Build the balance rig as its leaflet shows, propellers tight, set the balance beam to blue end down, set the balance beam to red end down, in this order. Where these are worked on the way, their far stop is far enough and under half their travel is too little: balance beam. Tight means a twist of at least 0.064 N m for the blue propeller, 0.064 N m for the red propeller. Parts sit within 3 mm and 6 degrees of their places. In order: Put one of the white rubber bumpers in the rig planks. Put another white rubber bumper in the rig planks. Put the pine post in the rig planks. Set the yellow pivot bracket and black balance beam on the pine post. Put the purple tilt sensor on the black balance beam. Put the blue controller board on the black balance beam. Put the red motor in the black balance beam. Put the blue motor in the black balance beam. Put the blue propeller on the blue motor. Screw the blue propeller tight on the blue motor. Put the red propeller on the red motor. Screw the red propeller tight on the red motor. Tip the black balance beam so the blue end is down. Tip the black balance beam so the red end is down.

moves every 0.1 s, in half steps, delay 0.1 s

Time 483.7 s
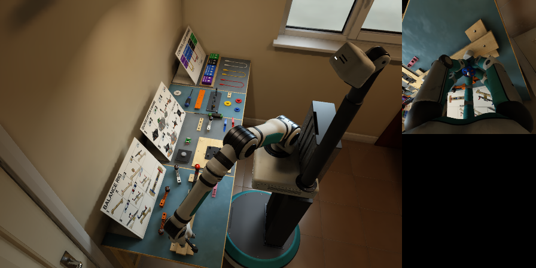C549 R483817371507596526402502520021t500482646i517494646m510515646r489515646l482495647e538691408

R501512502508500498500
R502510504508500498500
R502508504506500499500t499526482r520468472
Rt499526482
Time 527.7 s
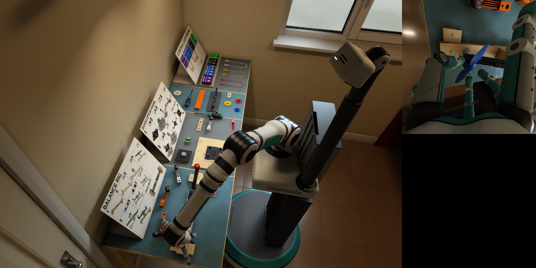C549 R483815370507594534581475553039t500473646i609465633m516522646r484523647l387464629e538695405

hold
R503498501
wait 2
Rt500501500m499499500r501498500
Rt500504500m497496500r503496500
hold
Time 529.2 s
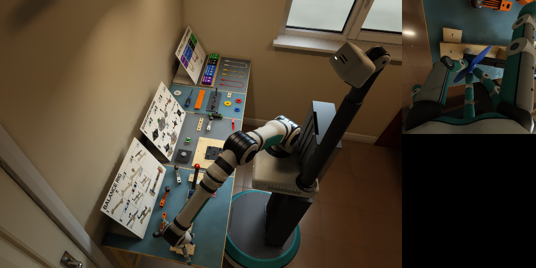C549 R483815370507594534581475553016t500483646i609465633m509513647r491513647l387464629e538695405

Rt500505500m496495500r503495500
Rt500506500m500500499r500499500
Rt500503498m497497498r501497498
Rt500508494i502499498m494492494r505492494l504501504
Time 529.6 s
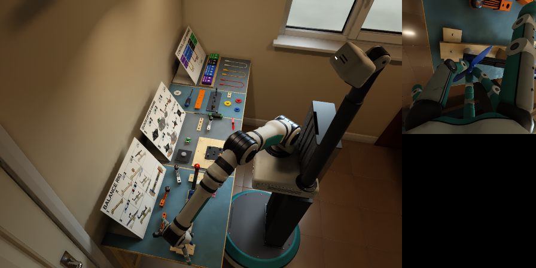C549 R483815370507594534581475553012t500487648i609465633m509512648r493512648l387464629e538695405

Rt500513491i499500501m491487491r508487491l506502505
Rt500514491i496501504m491487491r508487491l506502505
Ri495502504l506502505
Ri495502504l506502505
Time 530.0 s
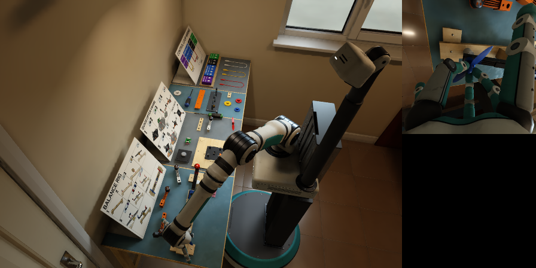C549 R483815370507594534581475553010t500488646i606465636m508511647r493511646l393465634e538695405

Ri494502504l506502505
Rl506502504
Ri496501503l505502503
Ri495502503
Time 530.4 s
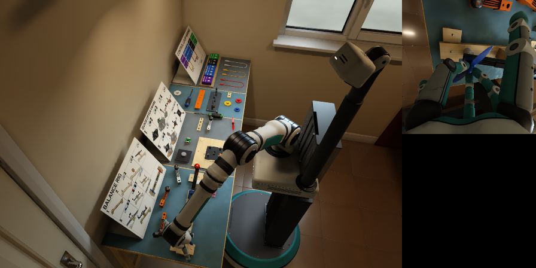C549 R483815370507594534581475553010t500488646i599468640m508511647r493511646l400468640e538695405

Ri496501502l505502503
Ri499500500l506502503
Ri498501501
Ri497501502l504501502
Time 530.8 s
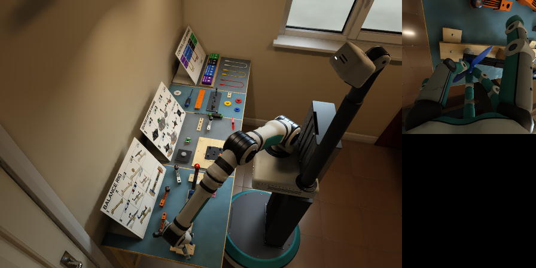C549 R483815370507594534581475553010t500488646i596469642m508511647r493511646l406470643e538695405

Rl504501502
R501498502
R501500502499502503500
R501500502501516506500
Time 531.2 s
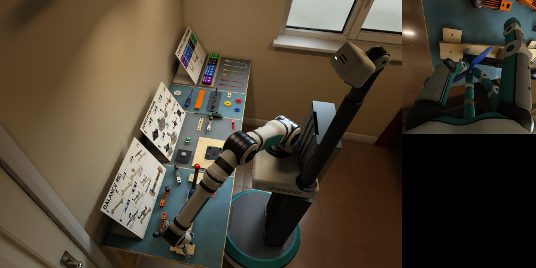C549 R483815370507594534581475553010t500488646i593470644m508511647r493511646l410471645e538695405

R501500502502532513500
R501500502503552519500
R502500504506566524500
R502500504505572527500
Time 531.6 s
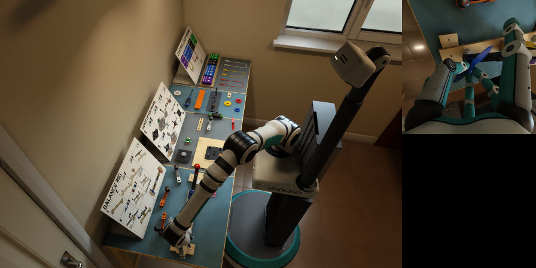C549 R483815370507594534595484525010t500488646i592470644m508511647r494511646l411471645e538695405

R501498502506574529500
R501498502506574529500
R501500502505574527500
R502498504505574527500
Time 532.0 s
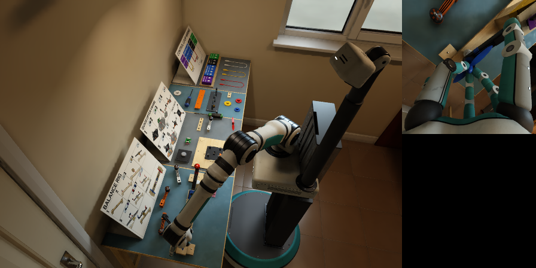C549 R483815370507594534595504470009t500488646i592470644m508510647r494511646l411471645e538695405

R502498504506574526500
R501500502506572526500
R499500503506572529500
R500498504506574529500
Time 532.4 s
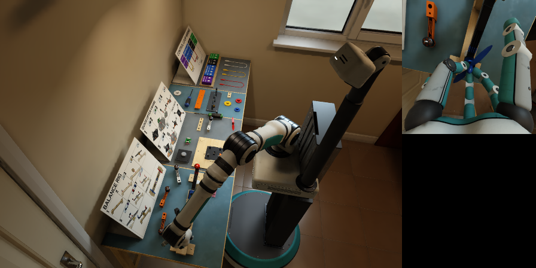C549 R483815370507594534562523425009t500488646i592470644m508510647r494511646l411471645e538695405

R502498504505574527500t500513492i501500499m490488491r506488493
R502500504506572526500
R502500504506572526500
R502500504505572527500i498500501
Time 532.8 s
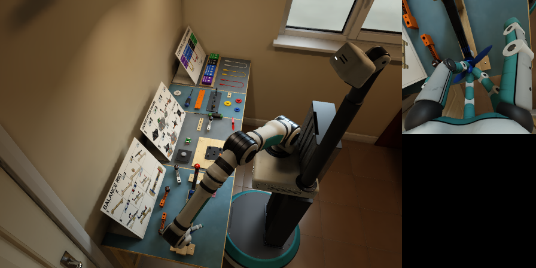C549 R483815370507594534507534406009t500487646i593470644m508510647r494511646l411471645e538695405

R502500504505572527500
R502500504505564522500
R504500503505552518500
R504500503503538514500
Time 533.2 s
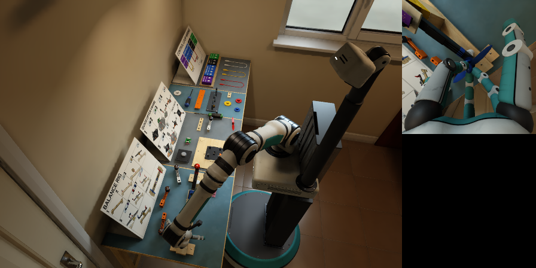C549 R483815370507594534454533418009t500487646i591470645m508510646r494510646l411471645e538695405

R504500503503526510500
R504498503503514505500
R502498504501504502500
Rt500512493m492490493r505491495
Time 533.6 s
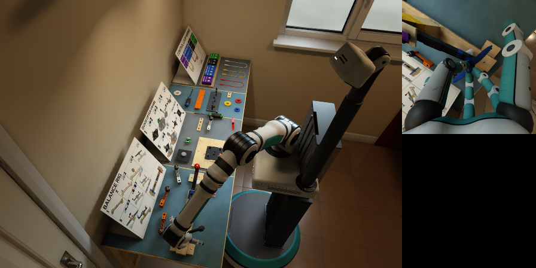C549 R483815370507593535439532427009t500487646i591470645m508510646r494510646l411471645e538695404

Rt500510494m493491494r504492495
R504500503500502500500t500513492m492490492r505490494
R503500501500516504500t500514491m491488491r506489493
R504498503502532513500
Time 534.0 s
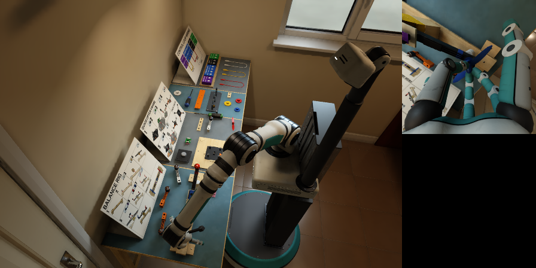C549 R483815370507594535437531429009t500487646i591470645m508510646r494510646l411471645e538695404

R504498503504550521500t500514492m491489492
R504498503506566524500
R501498502504572525500
R501500502505574527500
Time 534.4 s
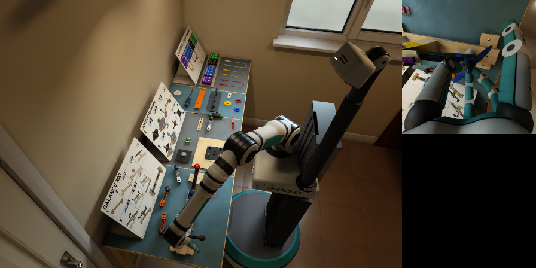C549 R483815370507594535410521462009t500487646i591470645m507510646r494510646l411471645e538695404

R501498502505574527500
R501500502505574527500
R501500502505574527500
R501500502505572527500
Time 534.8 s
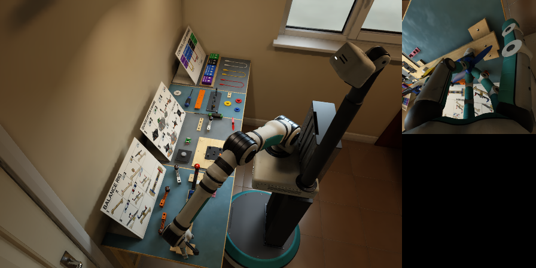C549 R483815370507594534402501518009t500487646i591470645m507510646r493510646l411471645e538695405

R501500502505572527500
R503500501505574527500
R501500502505574527500
R501500502505572527500
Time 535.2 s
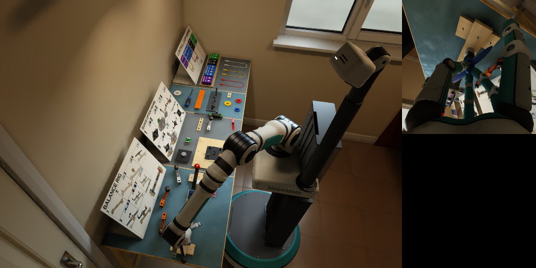C549 R483815370508594534428481567009t500487646i591470645m507510646r493510646l411471645e538695405

R503500501505572527500
R503500501505574527500
R503500501506574529500
R501500502505570527500
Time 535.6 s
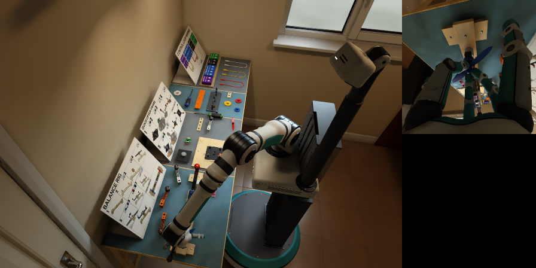C549 R483815370508594534480468593009t500487646i591470645m507510646r493510646l411471645e538695405

R501500502505562522500m493488492
R503500501503552519500
R503500501503538514500
R501500502501526511500
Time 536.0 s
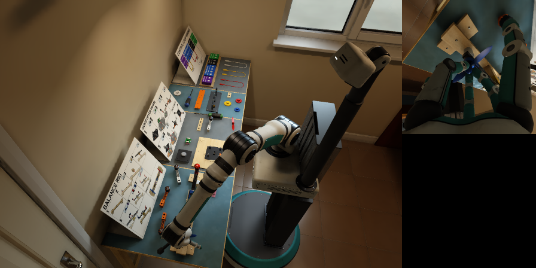C549 R483815370507594534527466590009t500487646i591470645m507510646r493510646l411471645e538695405

R501500502501514506500
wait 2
Rt500511493m494491494r505492495
Rt500504498m498497498r502497498
R501498502t500499500m500501500r500501500
hold
Rt500499500m501500500r499500500
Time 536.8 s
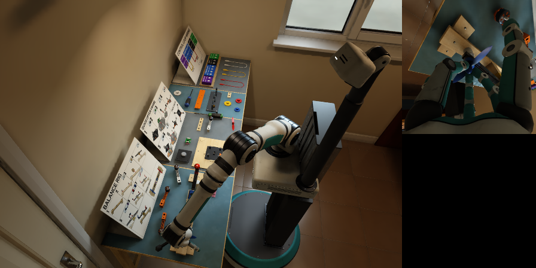C549 R483815370507594534537466587012t500486646i591470645m508511647r493511646l411471645e538695405

R503498501t500499500m501500500r499501500
Rt500497500m502502500r498502500
Rt500493500i507498496m505506500r495506500l492497496
Rt500490500i513496492m507509500r492510500l487496492
Rt500490500i513496492m507509500r491511500l484495489
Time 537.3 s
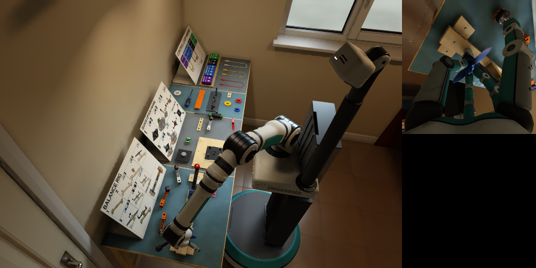C549 R483815370507594534536466587021t500481646i594469643m511515647r490515646l407470644e538695405

Ri512496491r495507500l485495489
Ri510497492r498503500
Ri508498493l494498495
Ri506498495l496499497
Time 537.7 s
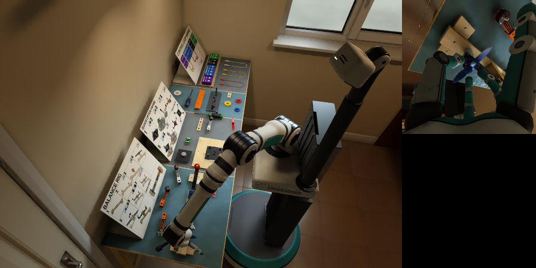C549 R483815370507594534536466587040t500473646i608465633m516522647r483523646l391464632e538695405

hold
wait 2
R501496502
R500492500
R500490500
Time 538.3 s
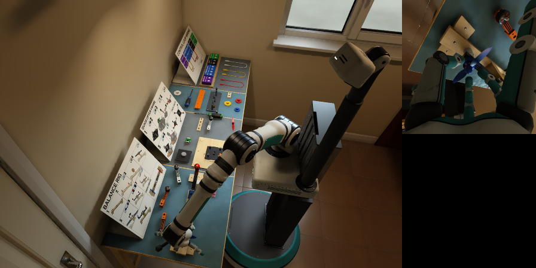C549 R483815370507594534536466587040t500472646i613463629m516522647r483523646l387464629e538695405

R502490499
R504490498
R504488498
R502490499
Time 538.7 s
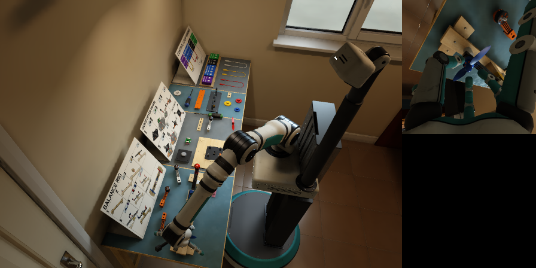C549 R483814369507594534536466587040t500472646i613463629m516522647r483523646l387464630e539694405

R500494500
hold
hold
hold
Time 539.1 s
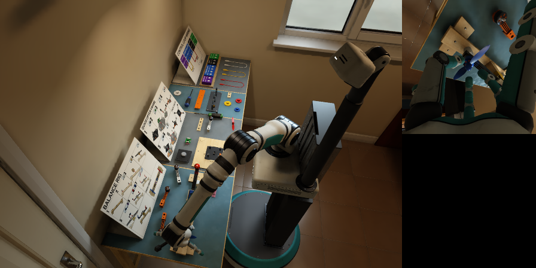C549 R482812369507594534536466587040t500472646i613463629m516522647r483523646l387464630e539694405

R504498503499482494500t500503500m498497500r501498500
R504498503497460486500t500502499m499499499r500499500
R503498501495438478500t500506498i499501501m496495498r503496499l501500501
R501498502494422471500t500501500i500501500m499499500r501499500l500500499
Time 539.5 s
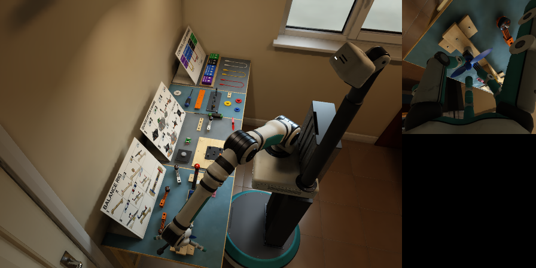C549 R482813369507594534515465593036t500475646i613463629m515521646r484522646l387464630e539694405

R501498502494414470500t500501500m499499500
R503498501493414468500t500505498i497501502m497496498r503496498l501500501
R503496501493414468500t500499501i501499499m500500501r501499501l498499498
R503498501493412468500t500502499i500499500m499498499r501498499
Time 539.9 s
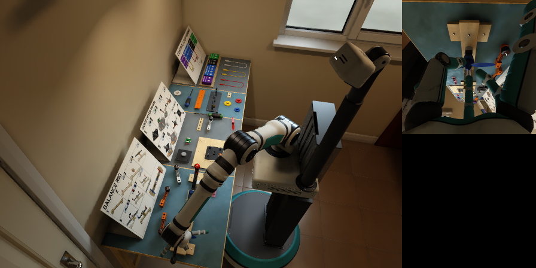C549 R482813369508594534448475581029t500479645i611464631m513518645r486519645l391464632e539694405

R503498501494412470500t500497502i502499498m502502502r499502502l497499497
R503498501494414470500m501502501r499501501l497499497
R503496501494414467500
R504498503494412467500
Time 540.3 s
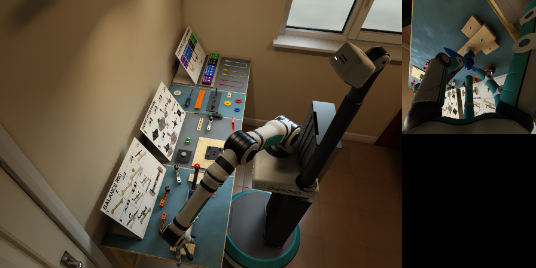C549 R482813369507594534405496531032t500476646i612463629m514519647r486520647l389464631e539694405

R504498503494412470500
R503498501494414470500
R503498501493414468500
R502498504493414468500
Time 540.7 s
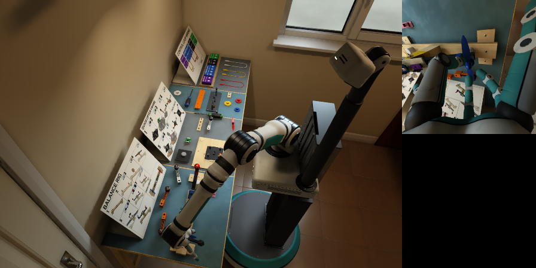C549 R483813369507594535409520465033t500476647i613463629m514520647r485520647l389464631e539694404

R502496504494412470500
R503498501494412470500
R503498501495414469500
R503498501495414469500
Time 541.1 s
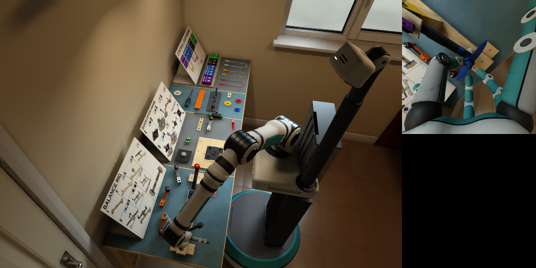C549 R483813369507594534457534416033t500476647i613463629m514520647r485520647l389464631e539694405

R503498501493412468500
R502498504493414468500
R502498504495426473500
R503498501496438479500
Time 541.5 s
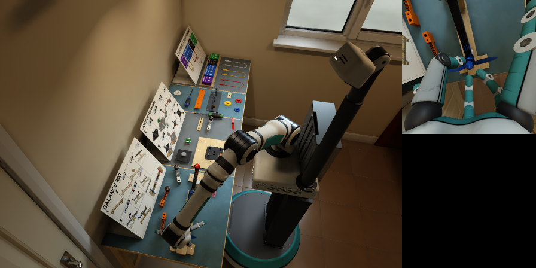C549 R482813369507594534525531409033t500476647i613463629m514520647r485520647l389464631e539694405

R503496501496454484500
R504496503496468488500
R503502505499484494500
R505506504
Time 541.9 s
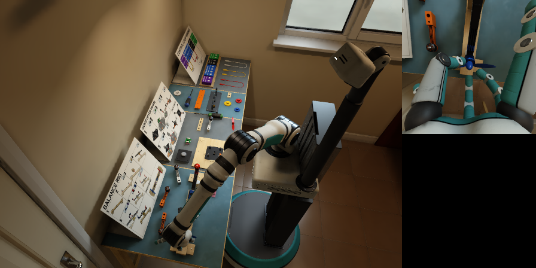C549 R483813369507594534556525421033t500476647i613463629m514520647r485520647l389464631e539694405

R503508505500500500500
R503506505
R503504505
R502502504
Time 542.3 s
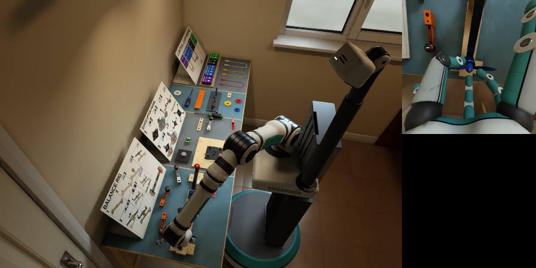C549 R483815370507594534557525421033t500476647i613463629m514520647r485520647l389464631e539695405

R502502504
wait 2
Rt500502500m500499500r501498500
Rt500505500m498496500r503496500
Rt500505500r503496500
Rt500505500m497496500r504496500
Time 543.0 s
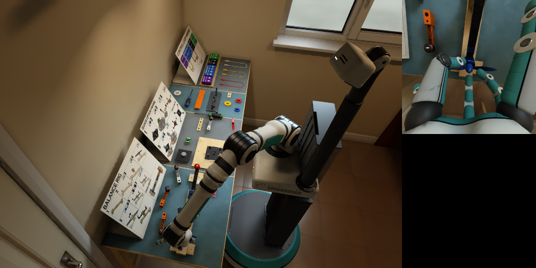C549 R483815370507594534556524421030t500478647i613463629m514519646r486519647l389464631e538695405

Rt500505500m497496500r504495500
Rt500505500m497496500r503495500
Rt500505500m497496500r503495500
Rt500505500m497496500r504495499
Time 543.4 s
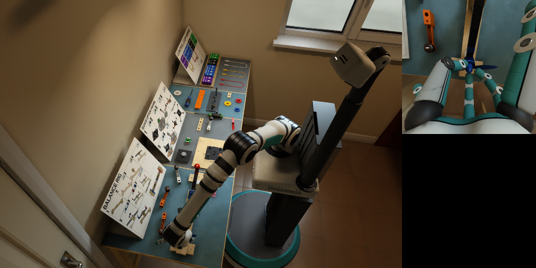C549 R483815370507594534556524421019t500484647i613463629m511515647r490514647l389464631e538695405

Rm497496500r504495499
Rt500500499m496495499r501499499
Rm496495499
Rm496494499
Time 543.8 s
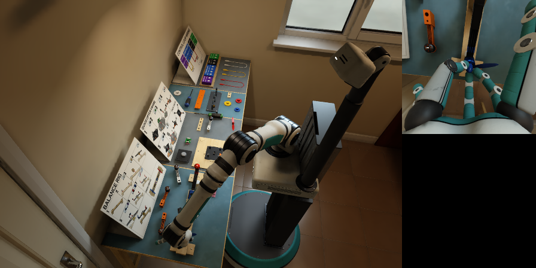C549 R483815370507594534556524421013t500486648i613463629m509513647r492511648l389464631e538695405

Rt500508497i499500501m498496498r504493497l499500499
Rt500514494i496501504m495493495r508489494l502501502
Rt500518490i494502505m493489491r510486491l505502504
Ri494502505m492488491l507502506
